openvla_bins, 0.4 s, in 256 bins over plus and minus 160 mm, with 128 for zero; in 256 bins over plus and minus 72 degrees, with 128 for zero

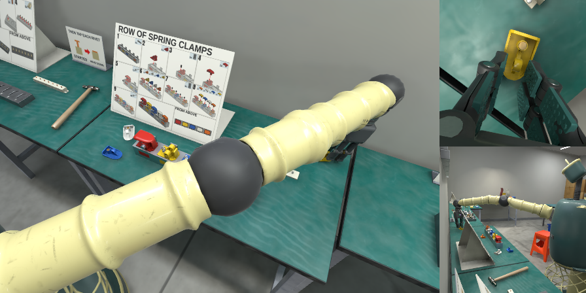R 359 16 778, -15 63 76, 0 -77 64, 25. Base. Camera 637, 1 -64 -77

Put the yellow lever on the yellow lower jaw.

129 131 131 128 128 128 57 128 128 128
